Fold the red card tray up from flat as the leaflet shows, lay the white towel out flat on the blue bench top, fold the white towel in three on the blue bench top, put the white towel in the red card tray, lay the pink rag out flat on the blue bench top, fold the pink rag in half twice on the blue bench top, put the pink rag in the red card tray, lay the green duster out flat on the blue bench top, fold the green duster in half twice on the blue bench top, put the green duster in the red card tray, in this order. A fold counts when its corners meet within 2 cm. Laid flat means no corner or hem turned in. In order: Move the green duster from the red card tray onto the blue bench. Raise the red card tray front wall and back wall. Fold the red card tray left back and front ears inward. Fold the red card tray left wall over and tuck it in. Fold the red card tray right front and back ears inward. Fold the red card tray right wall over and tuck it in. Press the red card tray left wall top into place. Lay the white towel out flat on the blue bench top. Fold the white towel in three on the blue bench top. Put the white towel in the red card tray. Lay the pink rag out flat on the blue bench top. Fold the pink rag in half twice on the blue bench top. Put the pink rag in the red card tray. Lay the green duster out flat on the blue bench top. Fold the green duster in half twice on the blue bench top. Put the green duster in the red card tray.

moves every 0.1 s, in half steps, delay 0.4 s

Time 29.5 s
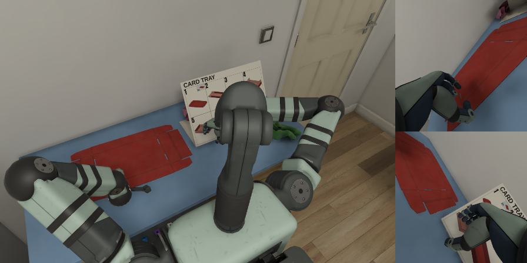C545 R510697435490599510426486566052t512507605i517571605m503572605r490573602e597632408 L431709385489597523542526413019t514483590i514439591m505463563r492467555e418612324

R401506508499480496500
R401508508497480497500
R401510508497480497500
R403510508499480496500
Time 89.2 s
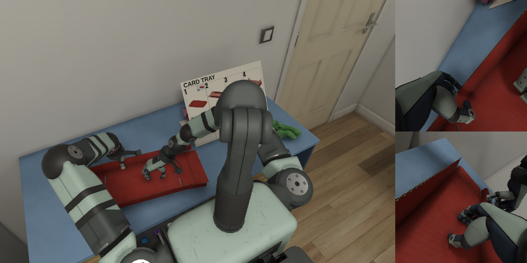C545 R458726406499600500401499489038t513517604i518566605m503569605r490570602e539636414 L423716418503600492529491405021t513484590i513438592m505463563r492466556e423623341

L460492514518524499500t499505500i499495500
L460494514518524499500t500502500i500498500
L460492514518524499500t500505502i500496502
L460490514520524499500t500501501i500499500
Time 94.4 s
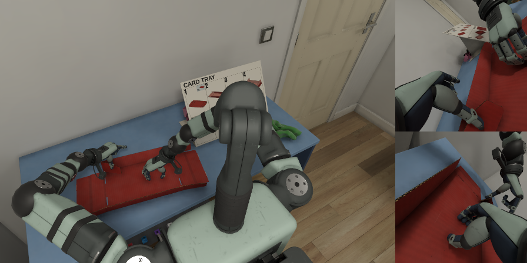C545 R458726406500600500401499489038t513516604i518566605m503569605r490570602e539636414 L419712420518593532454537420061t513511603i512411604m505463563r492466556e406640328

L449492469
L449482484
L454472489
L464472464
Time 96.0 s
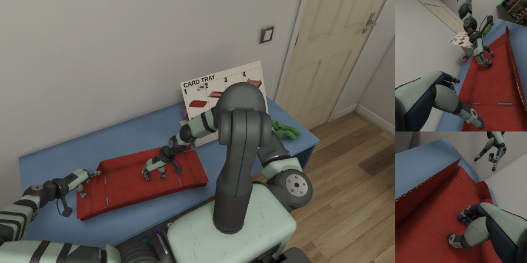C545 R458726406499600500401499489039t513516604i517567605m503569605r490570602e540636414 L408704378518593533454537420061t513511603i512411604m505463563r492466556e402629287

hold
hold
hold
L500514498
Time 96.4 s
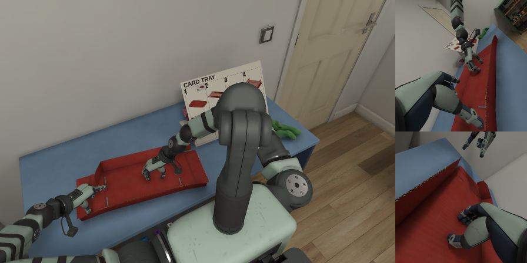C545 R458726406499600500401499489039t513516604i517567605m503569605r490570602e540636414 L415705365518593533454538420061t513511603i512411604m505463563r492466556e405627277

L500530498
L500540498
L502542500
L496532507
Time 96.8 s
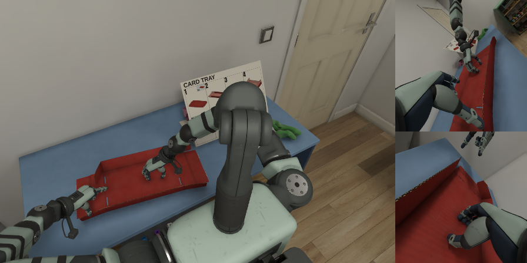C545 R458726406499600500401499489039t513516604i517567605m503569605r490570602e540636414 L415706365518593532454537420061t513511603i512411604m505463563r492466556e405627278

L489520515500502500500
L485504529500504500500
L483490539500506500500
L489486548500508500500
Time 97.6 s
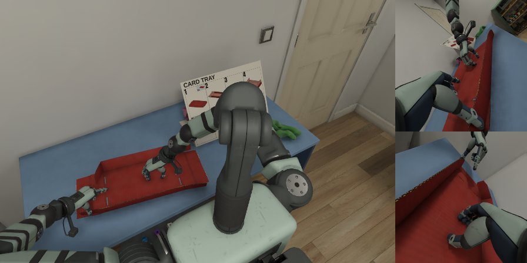C545 R458726406499600500401499489039t513516604i517567605m503569605r490570602e540636414 L411714374520593531450537422061t513511603i512411604m505463563r492466556e400634288

L541494533500508500500
L548496527500508500500t499499500
L549498521500510500500
L550502510500510500500
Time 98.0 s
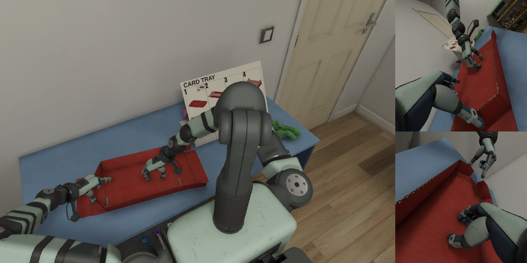C545 R458726406500600500401500489039t513516604i518567605m503569605r490570602e540636414 L414712383522593530444537426061t513511603i512411604m505463563r492466556e400633298

L546504501500508500500
L541504492500508500500t500500499
L538502486500510500500t500502498
L532502486500510500500t500503498
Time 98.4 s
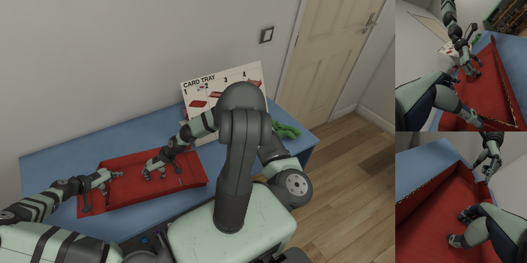C545 R458726406499600500401499489039t513516604i518567605m503569605r490570602e540636414 L425712388524593528439537430061t512511602i512411604m505463563r492466556e401632305

L526502487500508500500t500503499
L516500492t501500501
hold
Lt501498502
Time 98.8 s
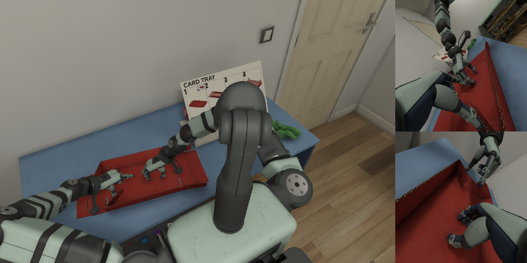C545 R458726406499600500401499489039t513516604i518567605m503569605r490570602e540636414 L432713385526593526434537434063t512512601i512411604m505463563r492466556e402631306

L502500501t501498502
hold
hold
L480492509
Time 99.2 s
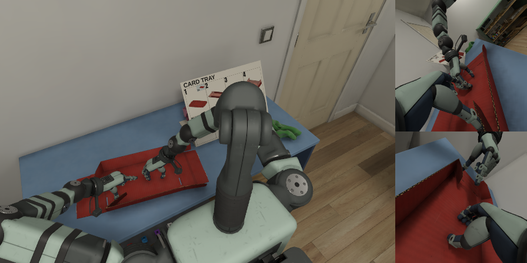C545 R458726406500600500401500489039t513516604i518567605m503569605r490570602e540636414 L434713384527593526433537435063t512512602i512411604m505463563r492466556e402631306

L454488516
L440490509
L437494497
L444498483e493516479
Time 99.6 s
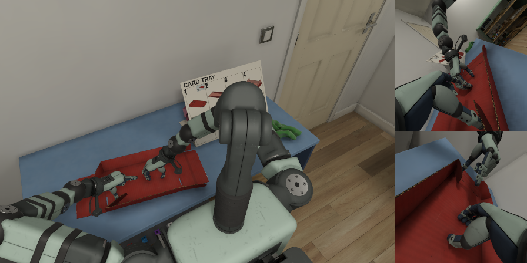C545 R458726406499600500401499489039t513516604i518567605m503569605r490570602e540636414 L433712385527593526433537435061t512511603i512411604m505463563r492466556e402631306

L452500473500502502500t500498501i500502501
L454502481499512504500t500499500i500501500
L453508493496522507500t500494502i500505502m500500499r500500499
L455512501492526508500t500496501i501500500
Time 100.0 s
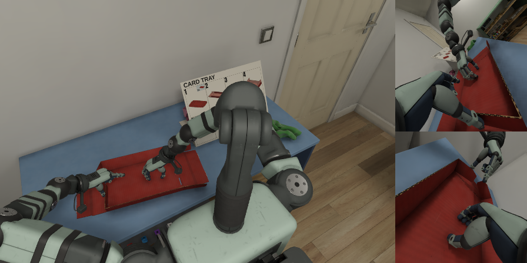C545 R458726406499600500401499489039t513516604i518567605m503569605r490570602e540636414 L419711385527593526433537435061t513511603i512411604m505463563r492466556e401633304

L457514501492526510500t500493500i500503501
L454514499494526510500t500495498i500505500
L454514497494526510500t500495496i500509496m500500501r500500501
L464514495494520508500t500495494i500510491
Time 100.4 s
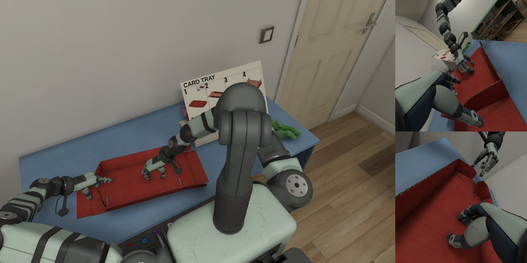C545 R458726406499600500401499489039t513516604i517567605m503569605r490570602e540636414 L408713382526595519424532444055t513507604i513414605m505463562r492466555e401636308

L472514495496512507500t500494493i500505493
L474512496498508509500t500495494i500503494
L474512496498508509500t500494492i500505493
L474512496496510507500t500495494
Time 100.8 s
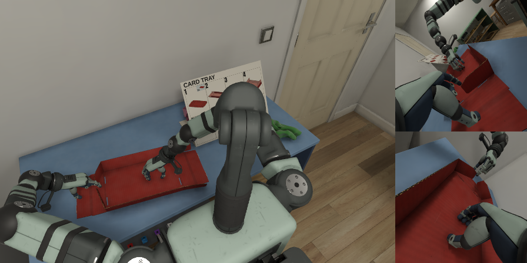C545 R458726406500600500401500489039t513516604i518567605m503569605r490570602e540636414 L398716381522597511413525458043t513499601i513424602m505463563r492466556e401643316

L474512496496510507500t500494495i500505496
L474510496498508509500t500495498i500504499
L474510496498508509500t500496499i500505500
L487506497t501495500i501505500
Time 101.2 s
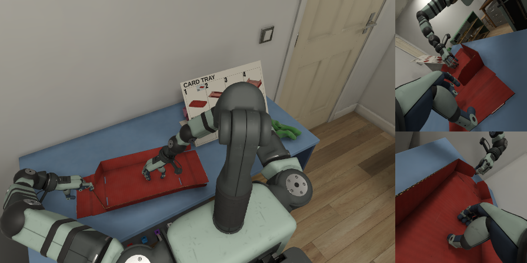C545 R458726406500600500401500489039t513516604i518567605m503569605r490570602e540636414 L392719380518598507409519464033t513492592i513430592m505463563r492466556e402648320

Li501505500
L502498500
Lt499500500i500501500
Lt499499499i500503499m500500499r500500499
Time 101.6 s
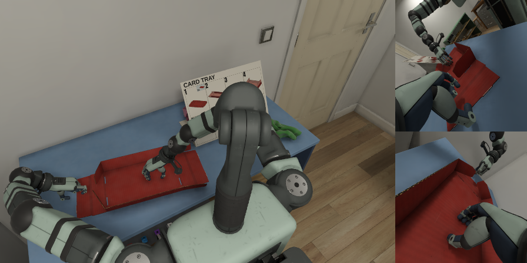C545 R458726406500600500401500489039t513516604i518567605m503569605r490570602e540636414 L386722379513599505406514469025t513487590i513435592m505463563r492466556e402652323

L504500501t500502500i499500500
R508514498 L504510501t500499500i500501500
R509514496 L503522503500500498500t500497499i500503499m500500499
L503526505t500498500i500499500m500500501
R509516494 L505524505501500498500m500500501r500500501
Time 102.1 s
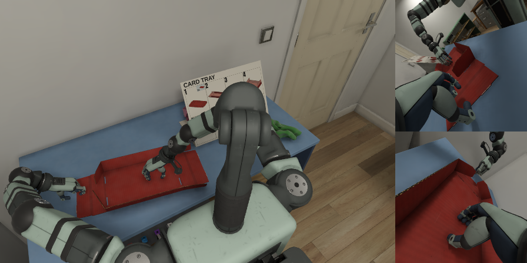C545 R458726406500600500401500489039t513516604i518567605m503569605r490570602e540636414 L386722379513599505406514469020t513484590i514439591m505463562r492466555e402653323

L507516502
L506510499
L506506500
L506506500
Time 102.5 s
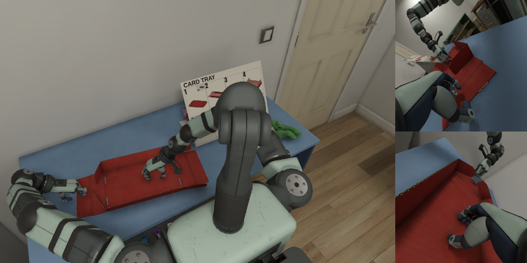C545 R458726405499600500401499489039t512516604i517567605m503569605r490570602e540636414 L386727380514599505406515469018t513482590i514440591m505463562r492466555e403658325

L508504500
L512500499
L515500500
L513500503
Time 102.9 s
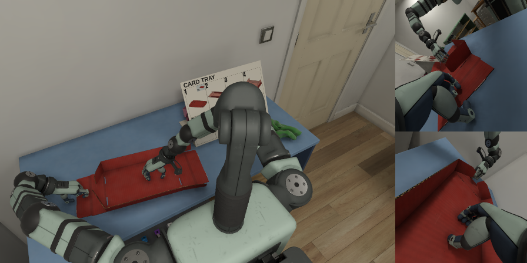C545 R458726405499600500401499489039t512516604i517567605m503569605r490570602e540636414 L387729381515599505406516469019t513483590i514438591m505463563r492466556e403660325

L513500503
L515500502
L517500504
R510516498 L517502504t501499500
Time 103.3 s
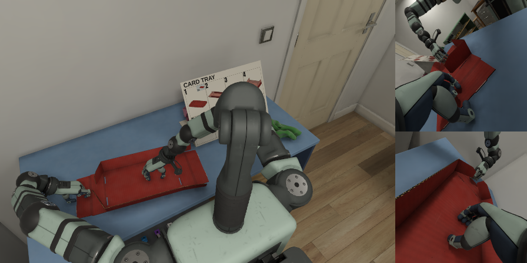C545 R458726405499600500401499489040t512516604i517567605m503569605r490570602e539636414 L388729381515599505406515469019t513483590i514438591m505463563r492466556e403658325

Lt501498500
hold
hold
Lt500497499
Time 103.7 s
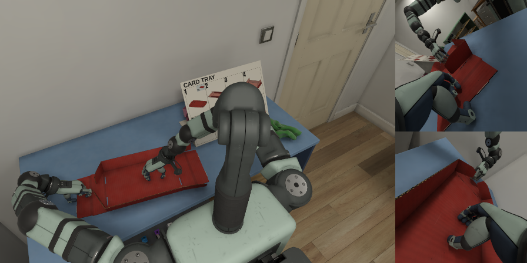C545 R458726405500600500401500489042t511513604i517566605m503569605r490570602e540636414 L390729381514599505406515468021t514484591i514438591m505463563r492466556e403656325

L509502502t500496499
L511500501
L511496503t500495499
L511494503
L512490505t500494498
L512488505t500493498
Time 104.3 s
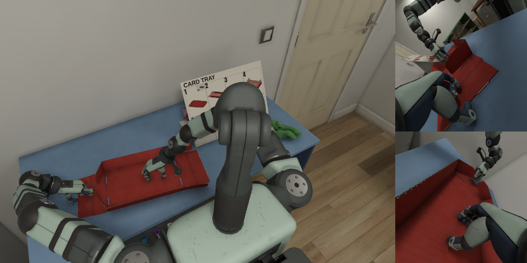C545 R458726405500600500401500489043t511512604i518566605m503569605r490570602e540636414 L390729381514599505406515468022t514485591i514438591m505463563r492466556e403656325

L512488505
L511486503t500492497
L513484503
L513484503t500492497
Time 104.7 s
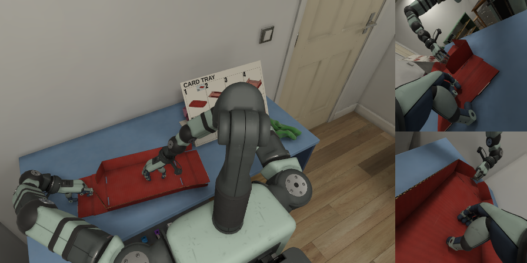C545 R458726405500600500401500489043t511511604i517566605m503568605r490570602e540636414 L391728382515599505406515468022t514486591i514438591m505463563r492466556e403655325

L513484503t500492498
Lt500492498
hold
hold
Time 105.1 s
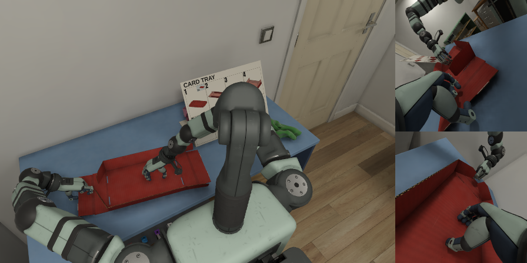C545 R458726405500600500401500489046t511508604i517566605m503568605r490570602e540636414 L391725382514599505406515468021t514484590i514438591m505463563r492466556e403652325

Lt500493499
hold
Lt500493500
L509498502
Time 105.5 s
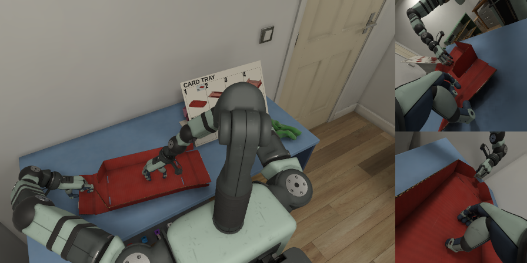C545 R458726405500600500401500489047t511508604i517566605m503568605r490570602e540636414 L392724382514599505406515468019t514483589i514438591m505463563r492466556e403651324

L512490505
L515484509t500494499
L519482510500502498500
L521482509501502496500
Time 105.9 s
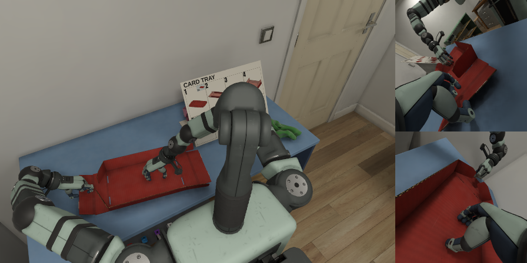C545 R458726405500600500401500489047t511508604i517566605m503568605r490570602e540636414 L392724382514599505406515468019t514482590i514438591m505463563r492466556e403651324

L523482509503500495500
L525484508503500495500
L525486508501500496500t500499500
L524488506501500496500t500504501
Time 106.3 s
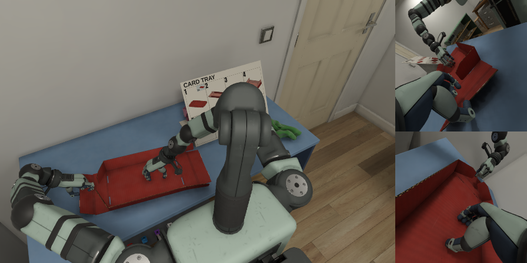C545 R458726405500600500401500489047t511508604i517566605m503568605r490570602e540636414 L394720383515599505406516469019t514482590i514438591m505463563r492466556e403648324

L524490504501500496500t500505501
L524492504501500496500
L524496506501500496500
L524500506503500495500t500501500
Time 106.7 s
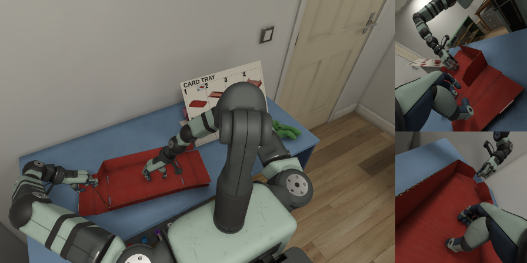C545 R458726405500600500401500489047t511508604i518566605m503569605r490570602e540636414 L399717385519598507407520469014t514478590i514438591m505463563r492466556e403646324

L524502506503500495500t500501500
L522502505501500496500
L520504505501500496500
L518506506501500496500
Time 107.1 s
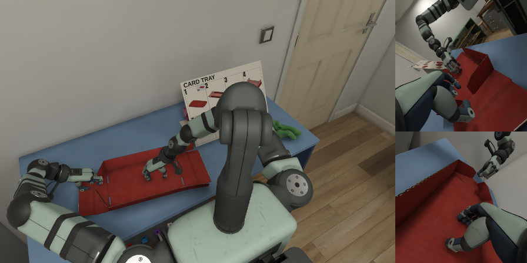C545 R458726405500600500401500489047t511508604i518566605m503569605r490570602e540636414 L404716387522597507408523469018t514482590i514438591m505463563r492466556e403644323

L516506504
L511504503
L506502500
hold
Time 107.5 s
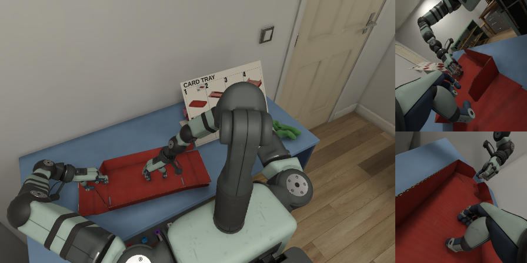C545 R458726405500600500401500489047t511508604i518566605m503569605r490570602e540636414 L408717388525596509409527469019t513483590i514438591m505463563r492466556e403645324

L502500500
hold
hold
L493490496
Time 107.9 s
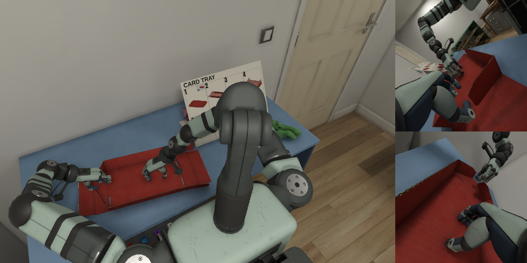C545 R458726405500600500401500489047t511508604i518566605m503569605r490570602e540636414 L410718388526596509409527469019t513483590i514438591m505463563r492466556e404645324

L483480492
L473476490
L466482488
L459492485
L455500485
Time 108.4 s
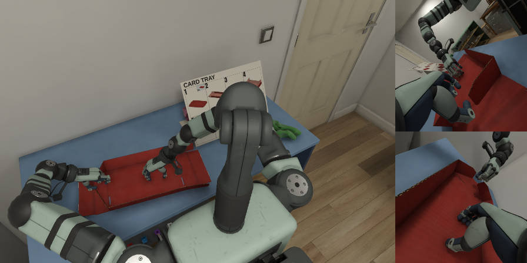C545 R458726405500600500401500489047t511508604i518566605m503569605r490570602e540636414 L408716388526596509409527469019t513483590i514438591m505463563r492466556e403645323

L454508483
L457514484
L462518487
L466518488
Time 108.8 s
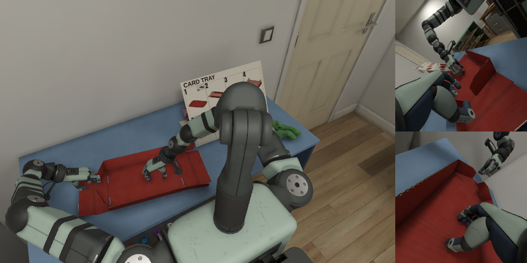C545 R458726405500600500401500489047t511508604i518566605m503569605r490570602e540636414 L399714385526596509409528469019t513483590i514438591m505463563r492466556e402649321

L482510492
hold
hold
hold
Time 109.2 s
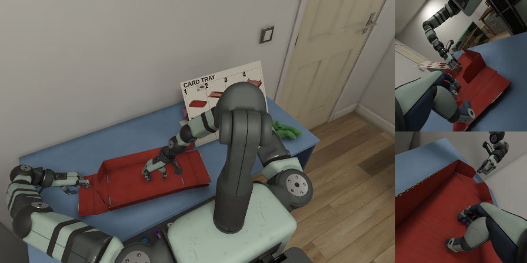C545 R458726405500600500401500489047t511508604i518566605m503569605r490570602e540636414 L390717382526596509409528469019t513483590i514438591m505463563r492466556e402658323

hold
L501512504500500506500
L500526508497502511500
L500532508495502514500
L500532506495500514500
L502526501
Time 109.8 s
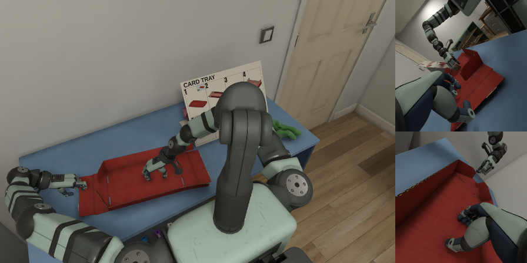C545 R458726405500600500401500489047t511508604i518566605m503569605r490570602e540636414 L389718381526596509409527469019t513483590i514438591m505463563r492466556e402658323

L506520499
L506520500
L505518503
L512510505
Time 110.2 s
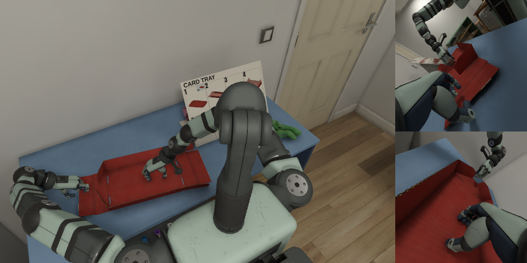C545 R458726405500600500401500489047t511508604i518566605m503569605r490570602e540636414 L388725383517598505406518469019t513483590i514438591m505463563r492466556e404660326

L518502506
L522498507
L522494505
L517486504
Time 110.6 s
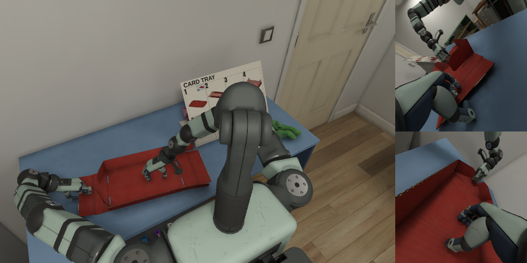C545 R458726405500600500401500489047t511508604i518566605m503569605r490570602e540636414 L389729383517598505406518469019t513483590i514438591m505463563r492466556e405662327

L515476500
L515466500
L516460504
L520460505
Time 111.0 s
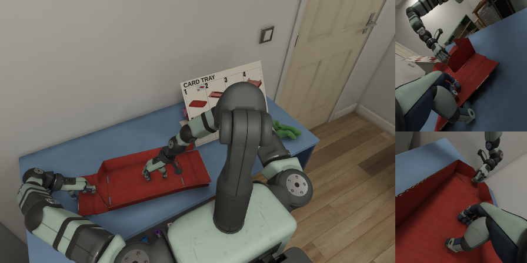C545 R458726405500600500401500489047t511508604i518566605m503569605r490570602e540636414 L393728385517598505406517469019t513483590i514438591m505463563r492466556e404658327

L522462505
L515474502
hold
hold
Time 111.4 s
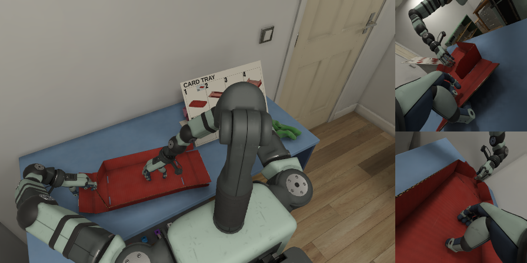C545 R458726405500600500401500489047t511508604i518566605m503569605r490570602e540636414 L396721386517598505406517469020t513483591i514438591m505463563r492466556e404650326

hold
L514484505
L527470510500500502500
L538468511499500504500
